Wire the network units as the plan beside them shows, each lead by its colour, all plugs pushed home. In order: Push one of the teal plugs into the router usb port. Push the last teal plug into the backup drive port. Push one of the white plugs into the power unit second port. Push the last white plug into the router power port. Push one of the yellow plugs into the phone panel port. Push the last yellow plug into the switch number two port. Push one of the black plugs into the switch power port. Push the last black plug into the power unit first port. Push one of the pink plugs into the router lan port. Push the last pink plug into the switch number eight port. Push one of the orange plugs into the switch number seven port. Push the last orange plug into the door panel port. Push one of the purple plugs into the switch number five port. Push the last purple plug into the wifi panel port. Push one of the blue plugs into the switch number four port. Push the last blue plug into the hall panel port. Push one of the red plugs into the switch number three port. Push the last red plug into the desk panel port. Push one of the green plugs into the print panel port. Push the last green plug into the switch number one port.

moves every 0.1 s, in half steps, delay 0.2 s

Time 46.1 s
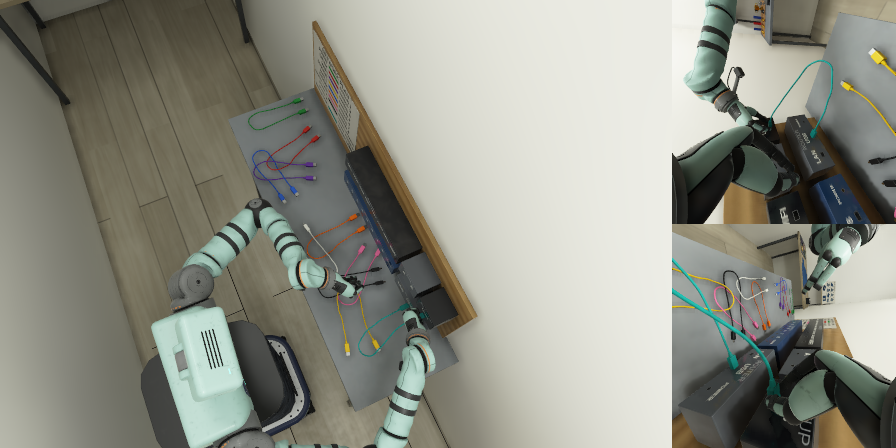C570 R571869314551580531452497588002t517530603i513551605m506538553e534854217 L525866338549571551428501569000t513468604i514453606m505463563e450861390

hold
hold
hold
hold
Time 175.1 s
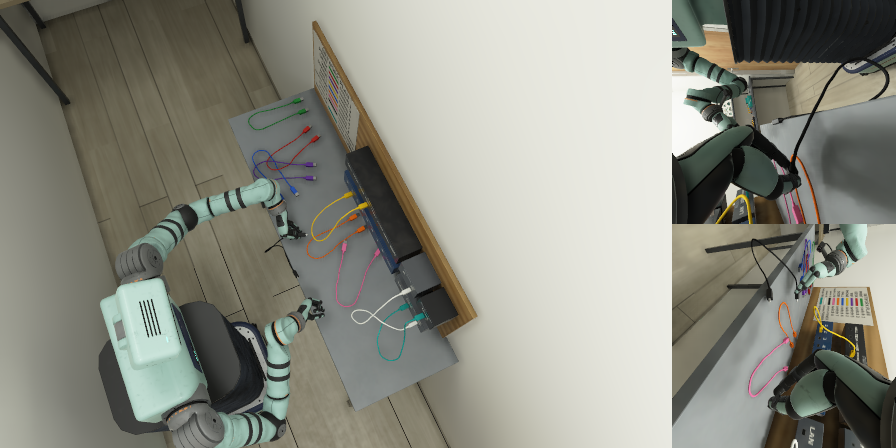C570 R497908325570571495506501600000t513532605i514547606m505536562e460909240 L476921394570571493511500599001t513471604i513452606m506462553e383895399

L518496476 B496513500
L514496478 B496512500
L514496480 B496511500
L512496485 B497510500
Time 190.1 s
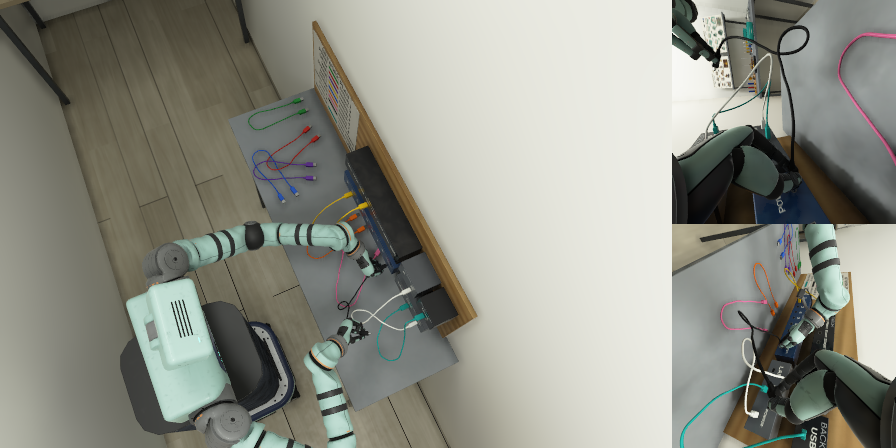C570 R529878303570571497504500600000t513530604i514548605m506538552e512848209 L545900358567572519472500596000t515470604i513452606m506462553e442884379

hold
hold
hold
hold
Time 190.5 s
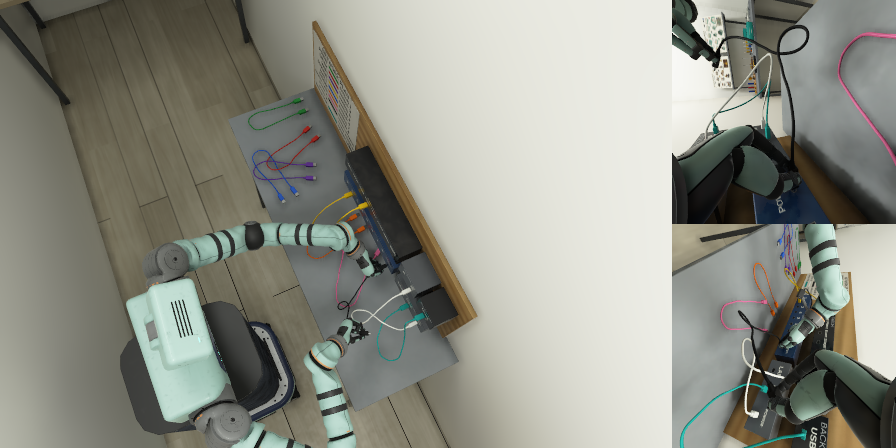C570 R529878303570571497504500600000t513530604i514548605m506538552e512848209 L546900358567572519472500596000t515470604i513452606m506462553e442884379

hold
hold
L500498502
L505498506t500471485i507532482
L509498507502502498500t500470484i507533480
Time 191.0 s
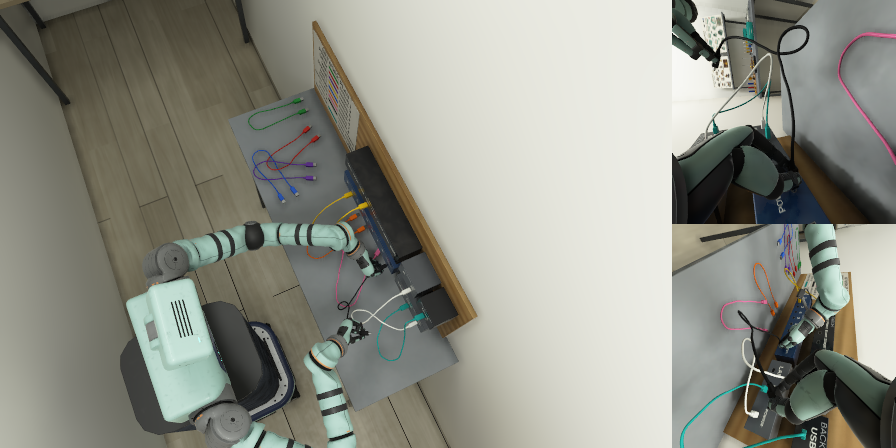C570 R529878303570571497504500600000t513530604i514548605m506538552e512848209 L546900359567572519472500596000t515470604i513452606m506462553e442884379

L513498509
L515498511500502498500
L515500509500502498500
L515498509
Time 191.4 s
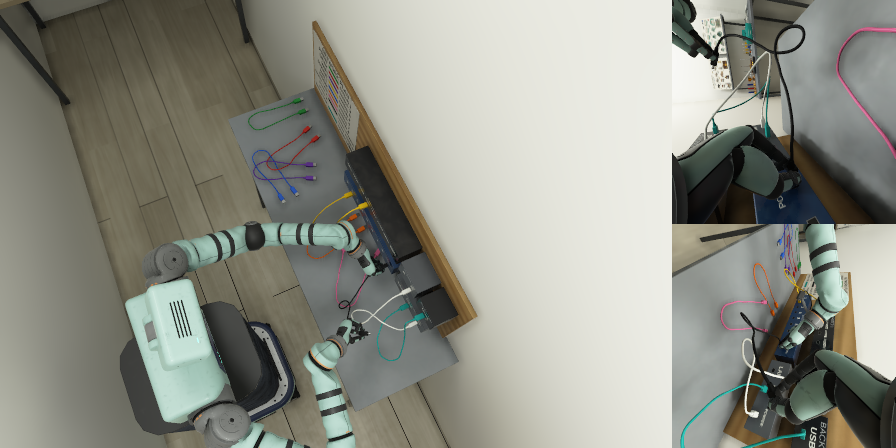C570 R528878303571571497504500600000t513530604i514548605m506538552e512848209 L547900360568571518474500597000t515469604i514452606m506462553e443882379

L515498509t501471485
L513500507
L504500502
L496500498
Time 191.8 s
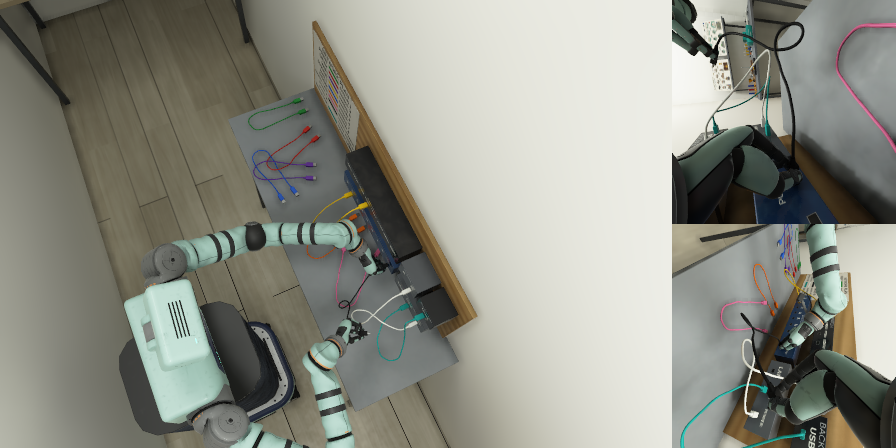C570 R528878303571571497504500600000t513530604i514548605m506538552e512849210 L548900360568571518475500597000t518469604i514452606m506462553e444882378

Rt504524489i505474486 L496500498
hold
hold
L498498500
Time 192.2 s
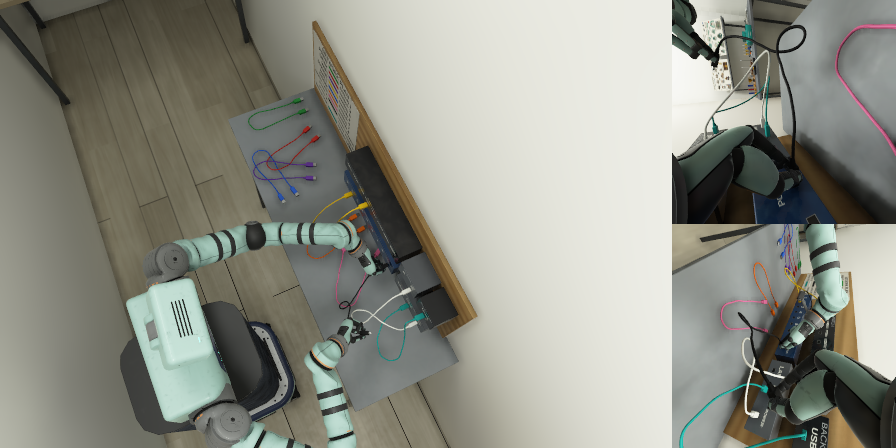C570 R529879303570571497504500600000t513530604i514548605m506538552e512849209 L547900360568571518475500597000t517469604i513452606m506462553e443883379

hold
hold
Lt501471484
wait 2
R502490518499492506500 Lt500484494i503518493
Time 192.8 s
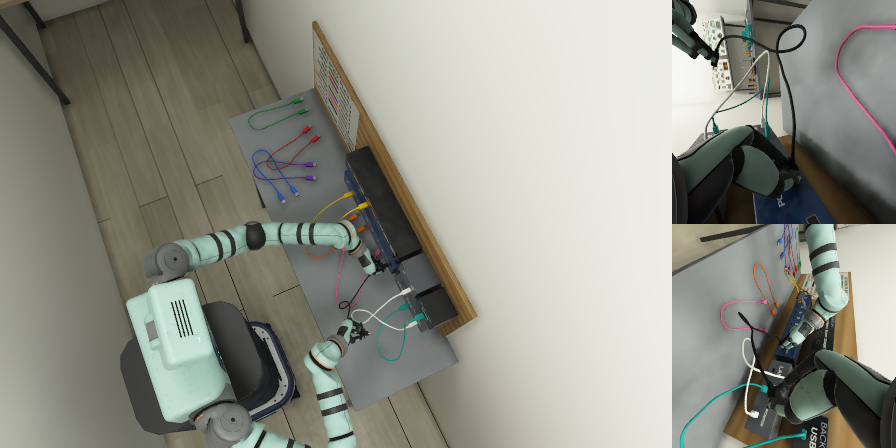C570 R529878303570571497504500600000t514530604i514548605m506538552e512848209 L547900360568571518474500597000t517469604i513452606m506462553e443883379

R506482538497484512500 Lt500500501i500501500
R508474554498478516500 Lt500501500i500499500
R509468563498472520500 L496496500t500501500i499499500
R513466567498470522500 L488482499t500501499i500498499
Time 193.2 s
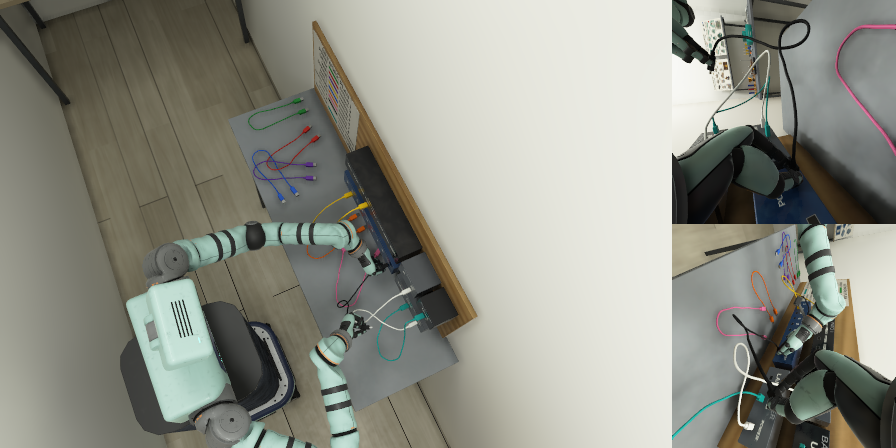C570 R530876310564576503494501600000t514530604i514548605m506538552e514846214 L547900360568571518474500597002t517471605i513450607m506462553e442883379

R513466567498470524500 L475468495t496498500i501506499m500501510
R513466567498470524500 L452460485t496494499i501511497m500501509
R515468567498472522500 L431456475t498490497i502514495m500500505e464520522
R531478563500476518500 L419452478500494500500t500486495i502515493m500500498e458522524
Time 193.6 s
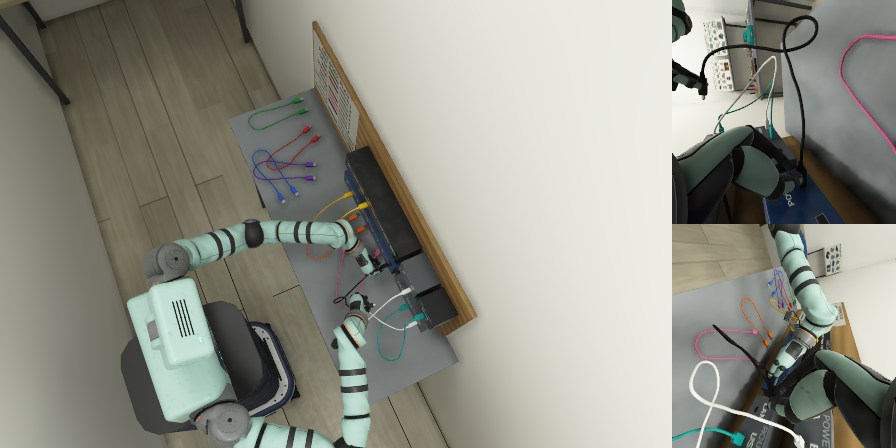C570 R534869328545588515469500595000t514530604i514548605m506538552e517841226 L540894357568571519474500597000t514468604i514456605m506464560e439884382

R546490560499482512500 L418446488500484500500t499501501i499495501m500500502
R557504546501490506500 L430444507500474500500
R560512532 L446442524498468500500i499495502
R550512521500500500500 L453442531498464502500
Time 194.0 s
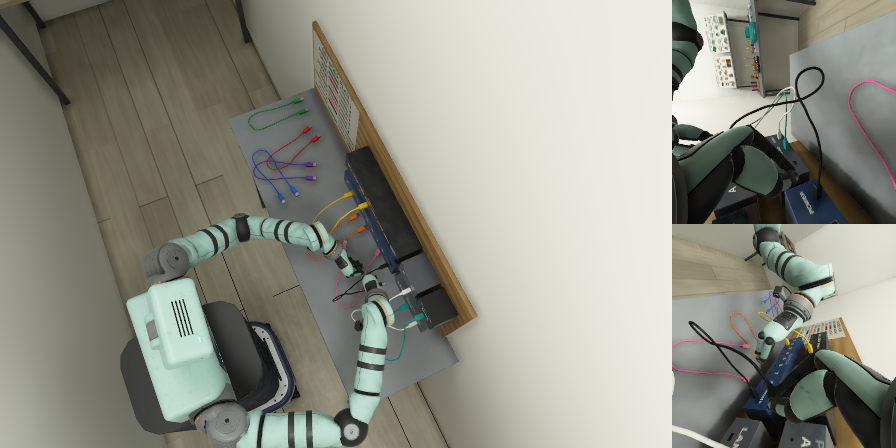C570 R543868339535592519458497591000t514530604i514548605m506538552e518842242 L525884356566570527463499593000t513468604i514455605m506464561e430887389

R536504514 L455444531500464502500
R519498506 L457442533500464500500e498480518
L459442534500466500500
R498498498 L467452528500470500500
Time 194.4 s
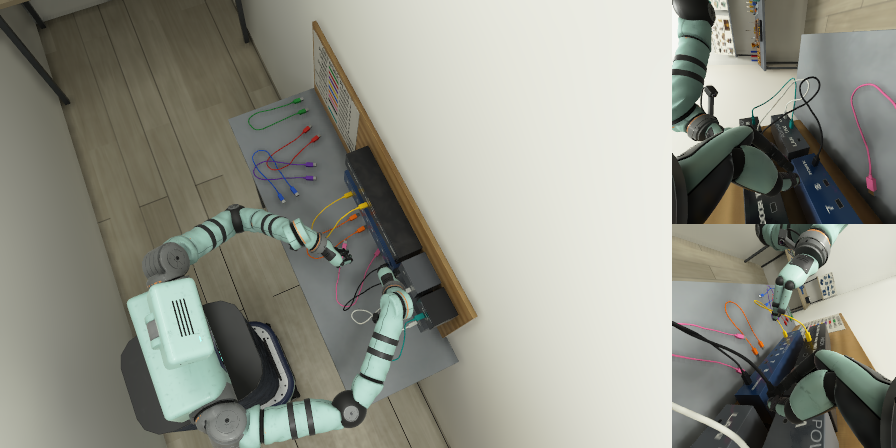C570 R552869343534592519458497591000t514530604i514548605m506538552e517843250 L516873364557571542440500580000t513468605i513453606m506464563e428883394

L474466521500478500500
L485482512500488500500
hold
hold
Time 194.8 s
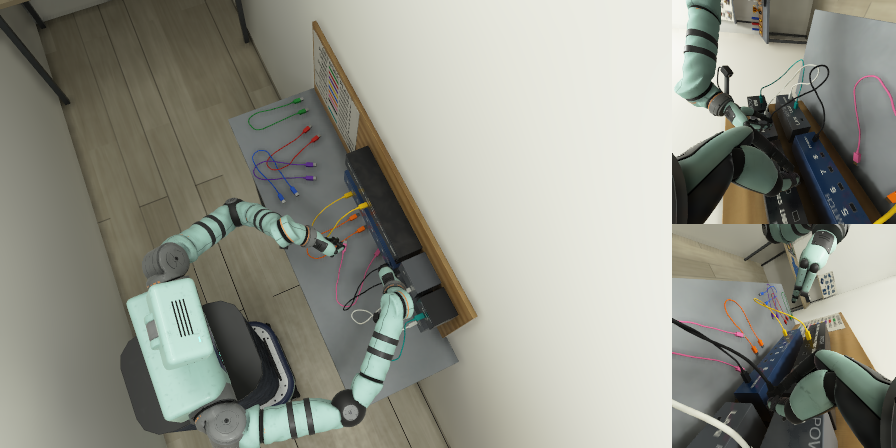C570 R552870343535592519458497591000t514530604i514548605m506538552e517843250 L510866369549571551428501569000t513468605i513453606m506464563e427879397

hold
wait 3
R500496496 L500496496
hold
hold
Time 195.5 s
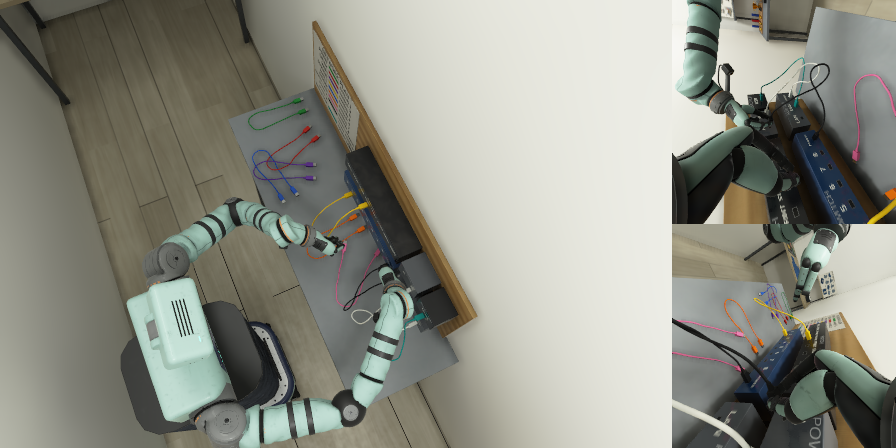C570 R552870343535592519458497591000t514530604i514548605m506538552e517843250 L510865369549571551427501569000t513468605i513453606m506464563e428879397

hold
hold
hold
hold
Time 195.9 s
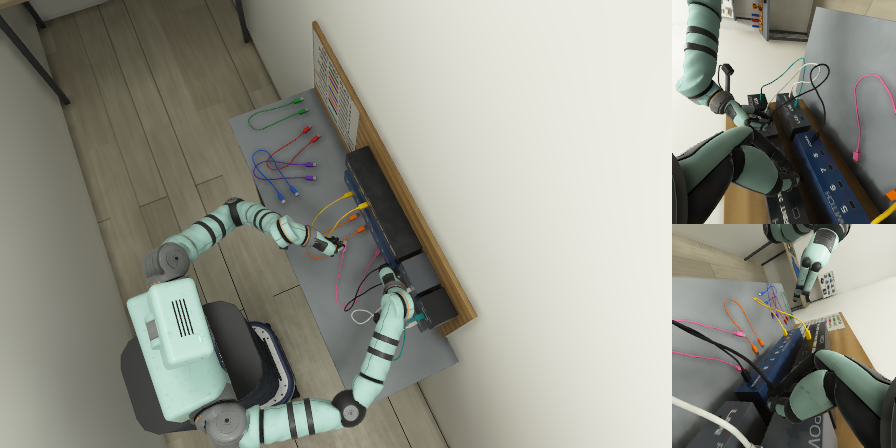C570 R552870342535592519458497591000t514530604i514548605m506538552e517843250 L511865369549571551427501569000t513468605i513453606m506464563e428879397

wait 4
R502496500498496504500
R506498501499494510500
R508498503499496510500
R510498503499496506500
R510498503
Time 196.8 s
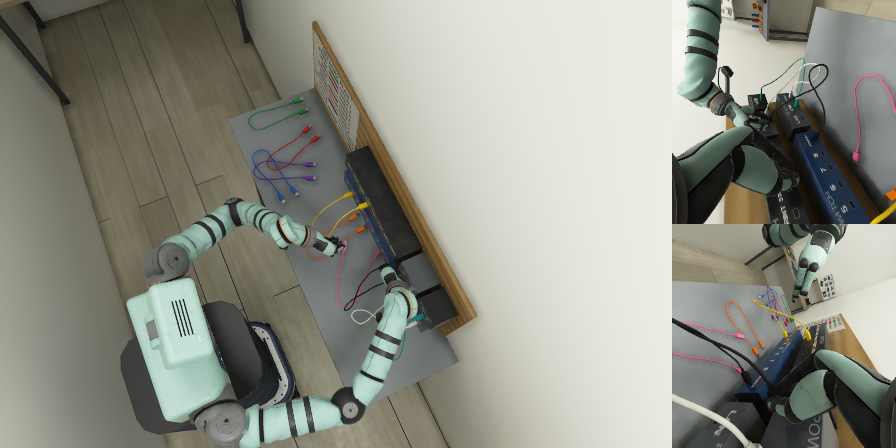C570 R553870343530593519456496590000t514530604i514548605m506538552e516843253 L510865369549571551427501569000t513468605i513453606m506464563e428879397

R508496501
R504496500
hold
hold
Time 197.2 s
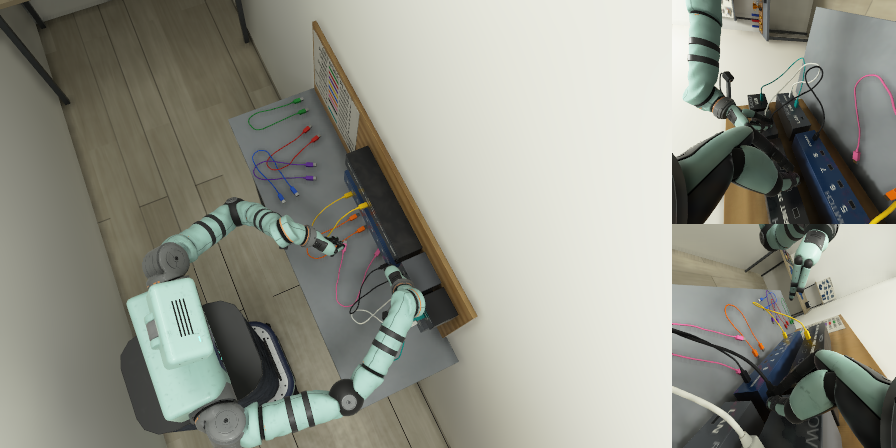C570 R555870344528594519454495589000t514530604i514548605m506538552e515843257 L510865369549571551427501569000t513468605i513453606m506464563e428879397

Rt501524489
hold
hold
hold
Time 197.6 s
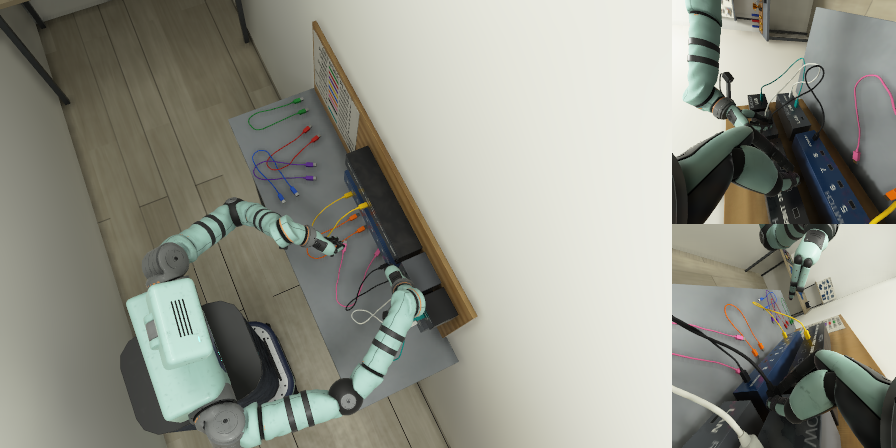C570 R555870344528594519454495589000t515530604i514548605m506538552e515843257 L510865369549571551427501569000t513468605i513453606m506464563e428879397

hold
hold
hold
hold
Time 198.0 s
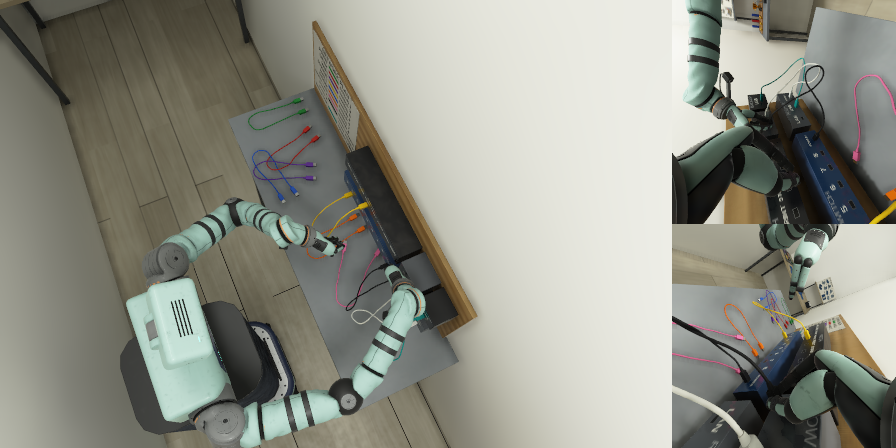C570 R555870344528594519454495589000t514530604i514548605m506538552e515843257 L510865369549571551427501569000t513468605i513453606m506464563e428879397

hold
R506498501t501527487i506472484
R512498503t501529486i506470482
R517498504t501529485i506469481
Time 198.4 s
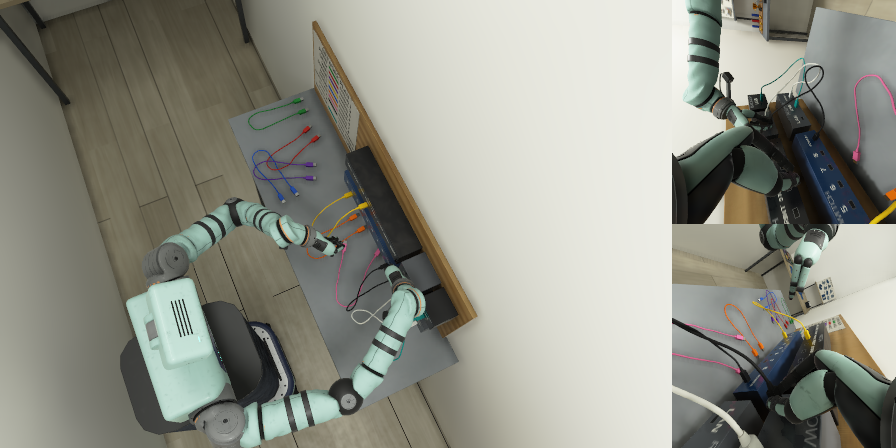C570 R555870344528594519454495589000t515530604i514548605m506538552e515843257 L510865369549571551427501569000t513468605i513453606m506464563e428879397

R519498504
R519498506
R521498506
Rt500530484i505470482
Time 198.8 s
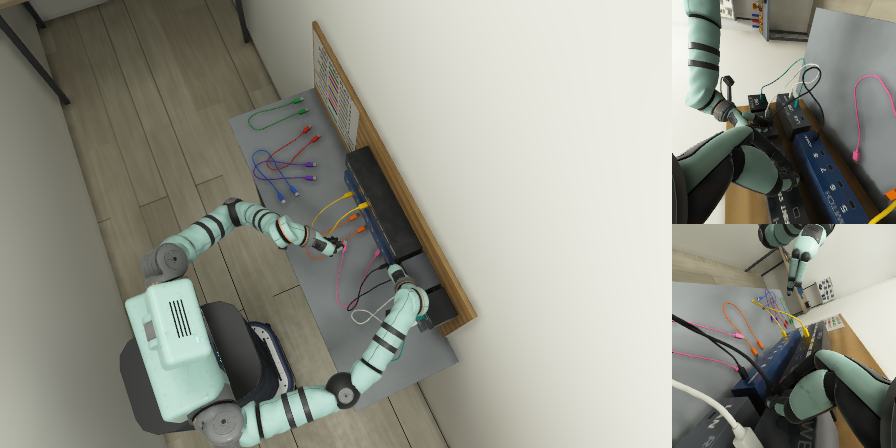C570 R557869345528594519454495589000t517530604i514548605m506538552e514842262 L510865369549571551427501569000t513468605i513453606m506464563e428879397

R512500503
R504500498
R495500494
R495500494500502500500
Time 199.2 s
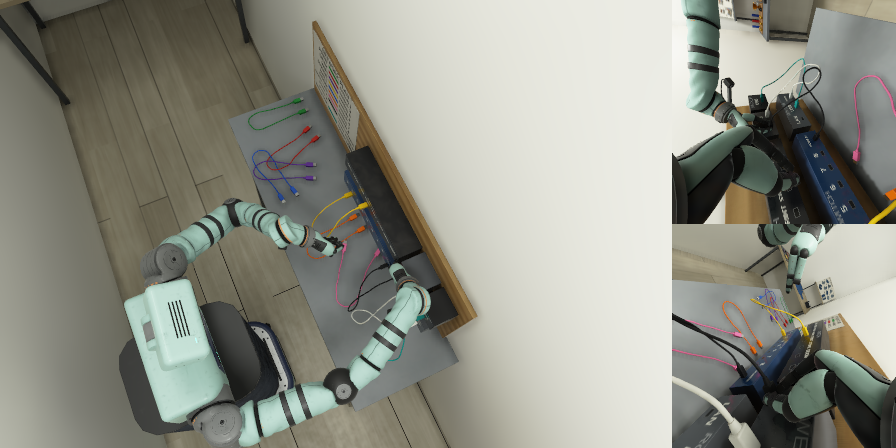C570 R558869345528594519454495589000t520531604i514548605m506538552e514842262 L510865369549571551427501569000t513468605i513453606m506464563e428879397

hold
R498498496
hold
hold
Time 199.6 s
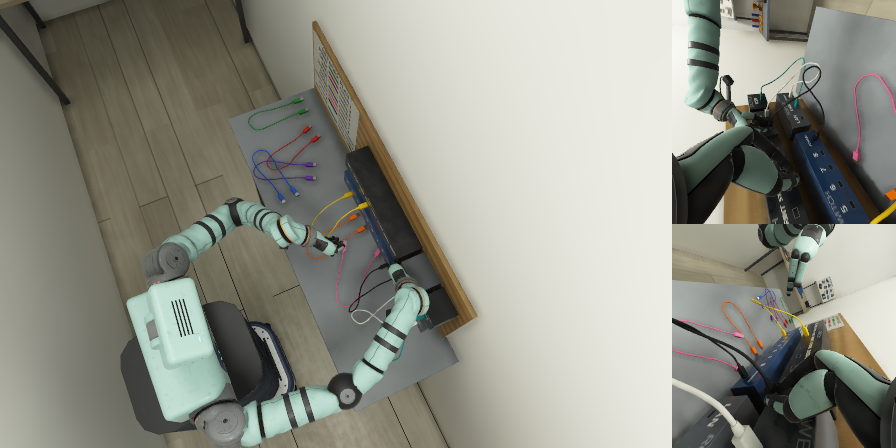C570 R557869345528594519454495589000t518531604i514548605m506538552e515842260 L510865369549571551427501569000t513468605i513453606m506464563e428879397

hold
Rt500516494i503483493 L505526493502500500500
Rt500499500i500499500 L511556487504500498500
Ri499501500 L512580483504500496500
R496494496t499499500i498501500 L514596482505500493500
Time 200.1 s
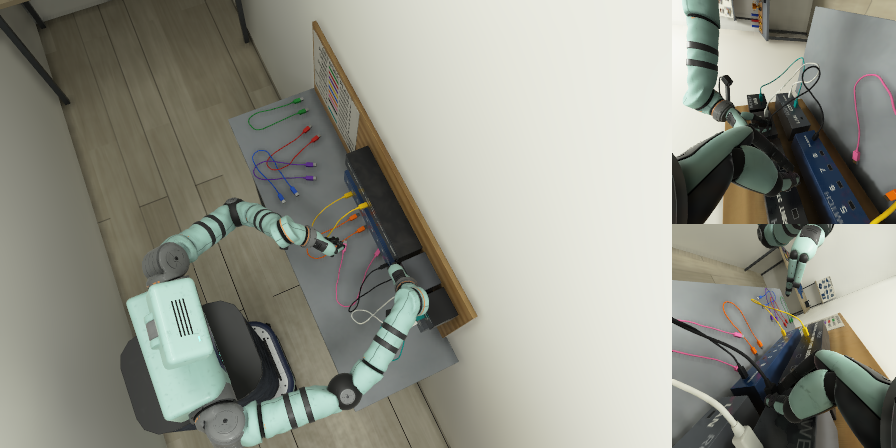C570 R557869345528594519455495589000t518530604i515549606m506538552e515842260 L511870368549570552427500569000t513468605i513453606m506464563e426883395

R489480493t499499499i499501499 L516604482507500493500
R476464486t495504499i501493498m500499510 L520604482507500493500
R455456472t497516495i503482493m500499508 L529600491506496495500
R436458460t499526489i505473487m500500504 L540598502504494496500
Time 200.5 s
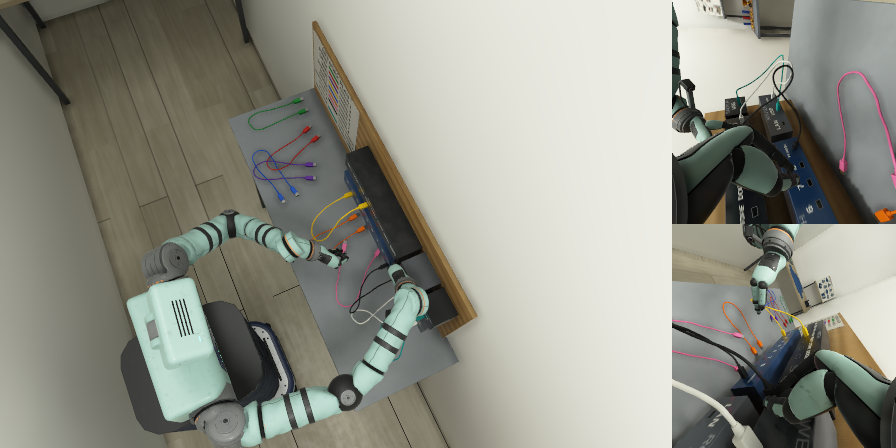C570 R556867344528594519455496589003t518528604i513550605m506538553e515841257 L516891365552566555427500569000t513468605i513453606m506464563e419895389

R432464445501506492500t498496502i499503502m500500503e513482412 L554590513502490498500
R441470432504512483500t499498501i500502501 L567578521502486498500t500502500i500498500
R460484428506514479500t500511496i502490495m500500501 L573558527502486498500t500508500i499492500
R482500427505518475500t499501500i500499500m500500501 L571540529500486498500t500512500i499488500
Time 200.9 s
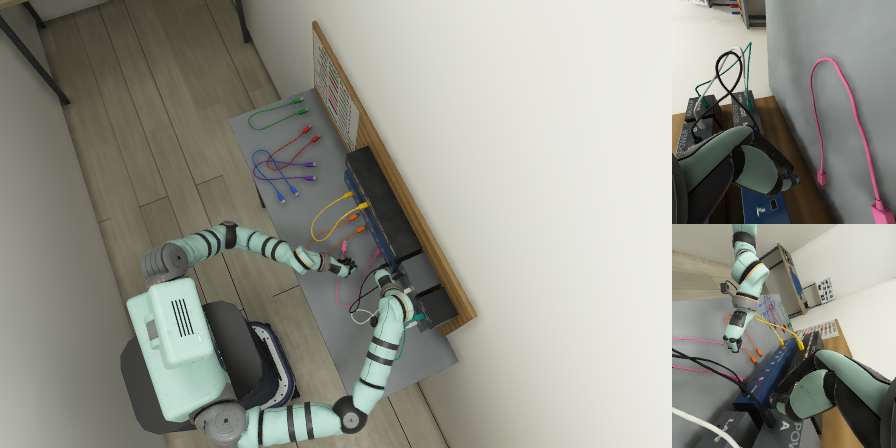C570 R544859335534592519458497591000t514533603i514544604m506536560e518837236 L526912367549564560423500564000t513468605i513453606m506464563e422899381

R493504428507520471500t499498501i499504501 L563520530500488500500
R495506428507520471500 L549508527500492500500
R496516424505520473500i499503501 L526500515t500503500
R502530421504520476500 L507494505
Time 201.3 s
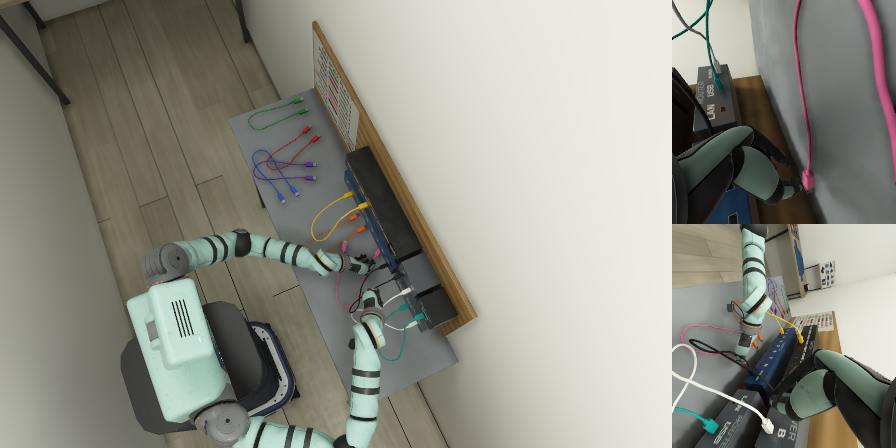C570 R541859317557580517473499596000t513532604i514546605m506536562e515837217 L542921374543563565417500556014t513480605i512441606m506464563e433895376

R511550427502518482500
R518570436501516492500
R522580441500514498500
R523580445500514500500
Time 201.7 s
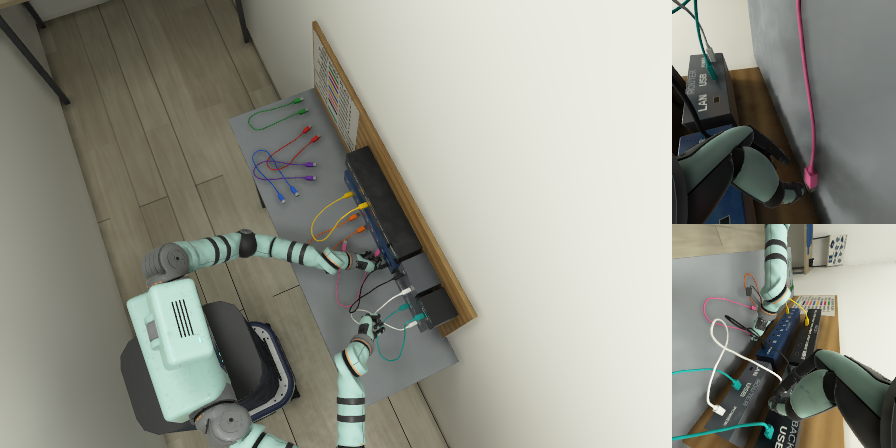C570 R543867302569571511485500599000t513532604i513547606m506536562e509842201 L543921374543563565417500555016t513481605i512441606m506464563e434894376

R518566458500512500500
R511548471498508498500
R504526483498504498500
hold
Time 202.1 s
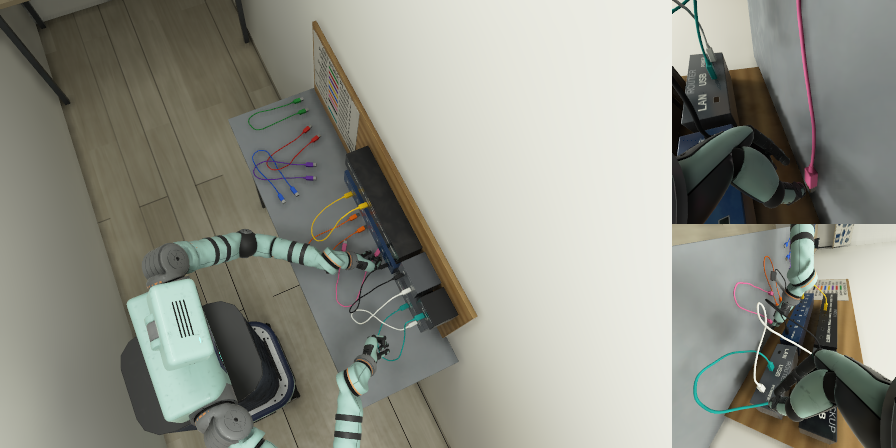C570 R548884291570571505494499600000t513532604i513547606m506536562e504848194 L543921374543563565417500555016t513481605i512441606m506464563e434894376

hold
hold
hold
hold
R496496502 L498498502
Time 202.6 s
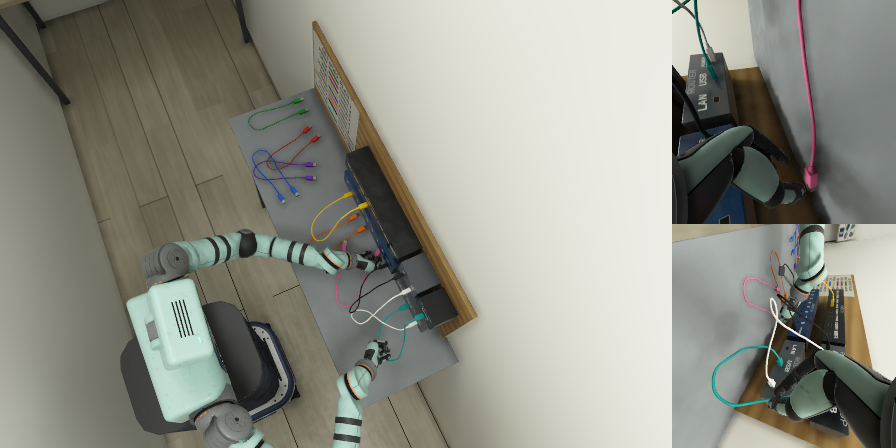C570 R548886290570571503495500600000t513532604i513547606m506536562e504849194 L543921374543563565417500555016t513481605i512441606m506464563e434894376

hold
R496498502
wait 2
L503510512
L508526521500498500500t500496500i500505500
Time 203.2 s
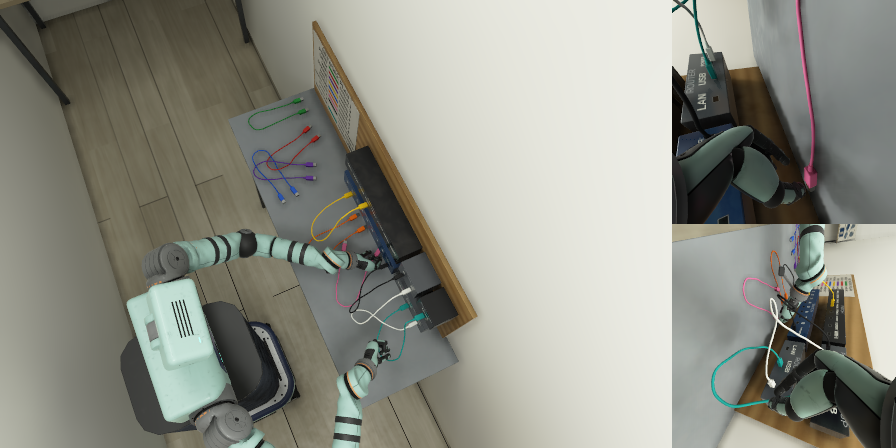C570 R548886290570571503495500600000t513532604i513547606m506536562e504849194 L543921375543563565417500555016t513481605i512441606m506464563e434894376

L508530519t500494500i500507500
L505526514t500494500i500507500
L503514506t500495500i501507500
Lt500495500i501506500
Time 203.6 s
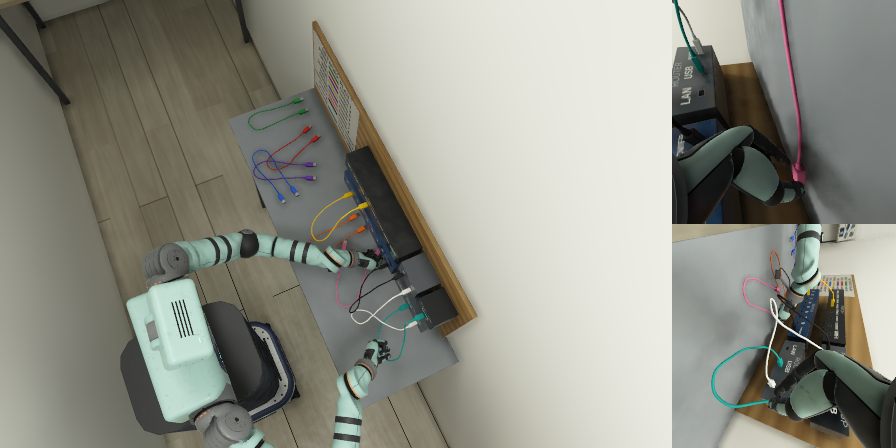C570 R548886290570571503495500600000t513532604i513547606m506536562e504849194 L545927378542563565416500555010t513477605i512445606m506464563e436893375

hold
Lt500496499i501508498
Lt501486495i503517493m500500498
R498496502 Lt503478491i505525488m500500497
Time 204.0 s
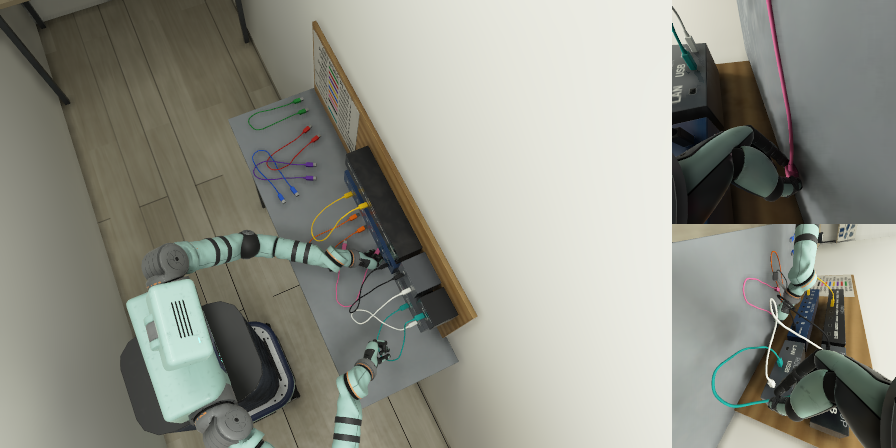C570 R548886290571571503495500600000t513532604i513547606m506536562e504849194 L546928379543563565416500555005t512474605i513449607m506464563e436893375

Lt502479492i504522490
Lt503476490i505525488m500500497
Lt503475489i505527487m500500497
Li505526487
